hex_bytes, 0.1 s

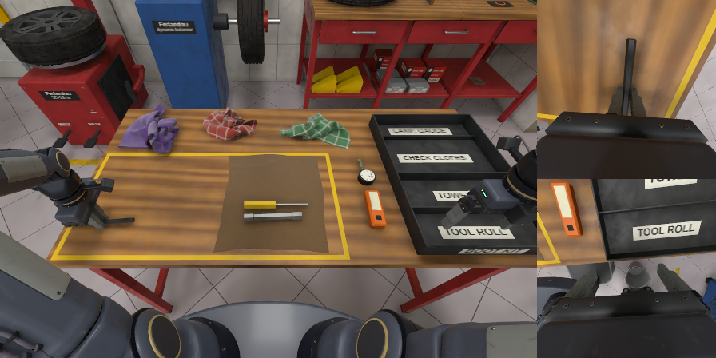R 432 466 247, 0 100 0, 100 0 0, 110. L -453 605 326, 0 100 0, 8 0 -100, 13. Base. Head 0 52. Camera 617, 0 79 61, 100 0 0

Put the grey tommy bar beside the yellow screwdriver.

800800800800800800000800800800800800800FFF800800800800800
